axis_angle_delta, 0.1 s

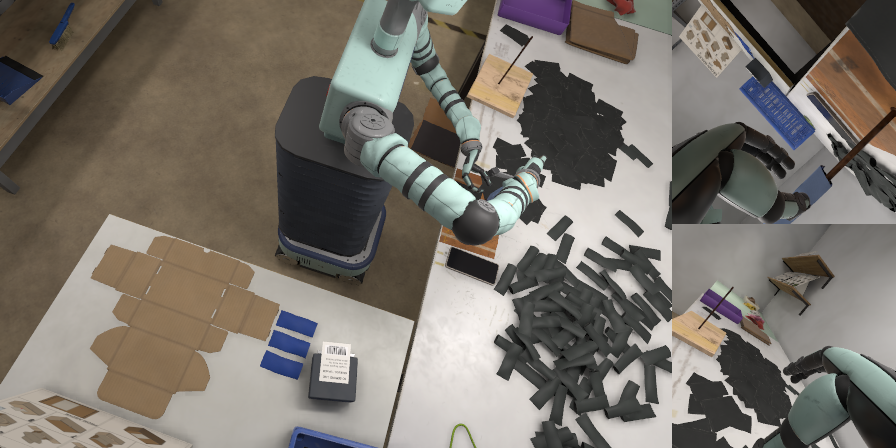R 512 -23 998, 9 43 -90, 48 77 42, 81, tips 12 -10 103, 18 88 105, 3 89 106. L 447 -30 875, 85 -51 -14, 52 85 3, 26, tips 13 -20 104, 18 -59 106, 4 -59 105. Base. Camera 89 -830 1992, -4 42 -91, 95 29 10

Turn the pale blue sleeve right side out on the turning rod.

right position: 0.0 0.3 -0.3; thumb: 0.0 0.1 0.1; index: 0.0 0.1 0.0; middle: 0.0 -0.1 0.0
left position: 0.0 0.0 0.0; gripper: 2.6; thumb: 0.0 0.0 0.0; index: 0.0 0.0 0.0; middle: 0.0 0.1 0.0
